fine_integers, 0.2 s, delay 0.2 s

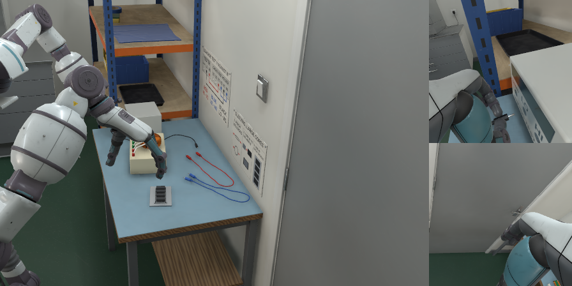R 655 -111 1304, 0 0 -100, 100 0 0, 119, tips 21 -13 152, 30 130 154, 6 130 155. L 126 897 842, 32 22 -92, 58 -81 1, 0, tips 26 -44 134, 27 -70 136, 9 -56 79. Base. Camera 1094 -1122 1974, -19 86 -48, 97 24 4
65498,-11095,130446,-22212,-22200,-27,11900,2132,-1350,15194,2994,12958,15361,575,13020,15450,12600,89662,84179,-28313,-9089,-5701,0,2643,-4356,13433,2728,-6969,13623,869,-5578,7870,0,0,0

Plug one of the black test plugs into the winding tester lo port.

65535,-11080,130427,-22209,-22200,-25,11900,2125,-1344,15195,2996,12954,15362,572,13016,15452,13296,90457,84394,-29035,-9429,-3197,0,2668,-5155,13037,2897,-6110,13151,871,-5612,7844,2,-3,2
